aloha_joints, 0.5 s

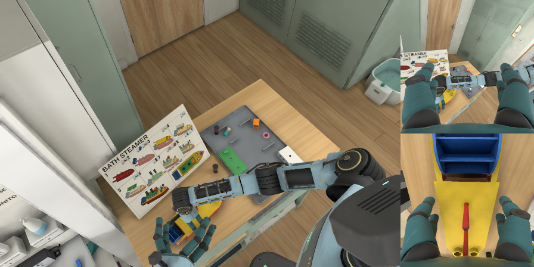R joints 42 -1 -50 51 30 -84 57, 514 -46 46, -1 -2 -100, 94 -33 0, 112, tips 19 -65 131, 19 64 131, -19 65 132, -19 -65 131. L joints 22 50 -8 131 -73 54 -97, 416 75 493, 25 -95 -18, -87 -30 38, 112, tips 19 66 131, 19 -66 131, -19 -66 131, -19 66 131. Torso joints 851. Base. Camera 254 215 1241, 28 -45 -85, -89 -45 -6
[0.375, 0.875, -0.146, 2.293, -1.276, 0.946, -1.694, 1.00, 0.019, 0.066, 0.131, 0.019, -0.066, 0.131, -0.019, -0.066, 0.131, -0.019, 0.066, 0.131, 0.734, -0.009, -0.871, 0.897, 0.525, -1.466, 0.994, 1.00, 0.019, -0.065, 0.131, 0.019, 0.064, 0.131, -0.019, 0.065, 0.132, -0.019, -0.065, 0.131, 0.851, 0.000, 0.000, 0.000]

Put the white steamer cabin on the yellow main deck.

[0.375, 0.875, -0.146, 2.292, -1.275, 0.946, -1.694, 1.00, 0.019, 0.066, 0.131, 0.019, -0.066, 0.131, -0.019, -0.066, 0.131, -0.019, 0.066, 0.131, 0.754, 0.051, -0.827, 1.152, 0.549, -1.692, 1.051, 1.00, 0.019, -0.066, 0.131, 0.019, 0.065, 0.132, -0.019, 0.066, 0.132, -0.019, -0.066, 0.131, 0.851, 0.000, 0.000, 0.000]
